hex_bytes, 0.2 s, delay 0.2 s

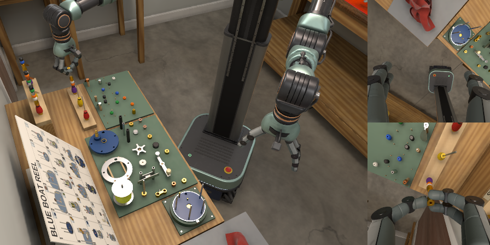R -384 872 1011, 0 100 0, -55 0 -84, 0, tips 0 -10 129, 12 7 130, -12 8 131. L 278 696 518, 0 100 0, -92 0 39, 126, tips 0 75 145, 12 -74 147, -12 -74 147. Base. Camera 1007, 6 75 66, 100 -7 0

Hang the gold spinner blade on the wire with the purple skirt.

800800800800800800FFF800800800800800800800800800800800800800800800000800800800800800800800800800800800800
